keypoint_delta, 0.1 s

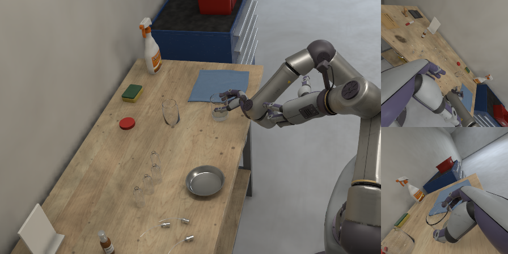R -3 1062 1311, -88 37 31, 33 0 94, 64, tips 17 12 137, 26 92 138, 5 93 137, -15 91 134. L 179 716 895, -8 33 94, 83 -50 24, 106, tips 17 12 136, 28 -115 137, 6 -116 138, -18 -116 134. Camera 1133, -8 67 74, 99 12 0

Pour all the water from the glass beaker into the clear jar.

R500498500504500514494500487t501521497i499487499m500494499r500497500
